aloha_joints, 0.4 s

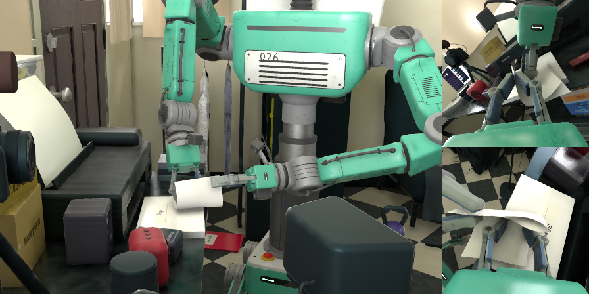R joints 120 -9 9 98 -44 20 20, 608 -97 32, 51 39 -77, 61 -79 0, 30. L joints 57 26 90 93 -64 20 -81, 577 -51 74, 60 -80 -1, -72 -54 -44, 3. Torso joints 230. Base. Camera 1575 359 448, -90 -36 -26, -37 93 1
[1.003, 0.451, 1.577, 1.620, -1.109, 0.356, -1.414, 0.02, 2.099, -0.150, 0.151, 1.708, -0.766, 0.344, 0.347, 0.26, 0.230, 0.000, 0.000, 0.000]

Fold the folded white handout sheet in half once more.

[0.997, 0.454, 1.586, 1.628, -1.122, 0.352, -1.403, 0.00, 2.172, -0.131, 0.155, 1.788, -0.768, 0.337, 0.346, 0.26, 0.230, 0.000, 0.000, 0.000]
